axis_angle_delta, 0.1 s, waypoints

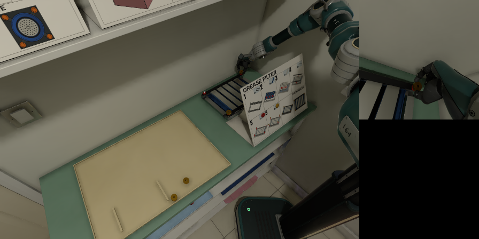R 186 -752 912, 0 -1 -100, 35 -94 1, 8, tips 8 29 124, 23 60 125, 7 44 69, -10 41 62, -22 41 56. Base. Camera 479 274 1649, 8 -65 -76, -100 -5 -7

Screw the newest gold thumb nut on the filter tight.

position: 0.0 -0.1 0.0; rotation: -0.39 -0.12 -0.91 0.1; gripper: 0.0; thumb: 1.0 1.2 -0.3; index: -0.5 -0.8 -0.3; middle: 0.0 0.0 -0.1; ring: 0.0 0.0 0.0; little: 0.0 0.0 -0.1
base: 0.0 0.0 0.0
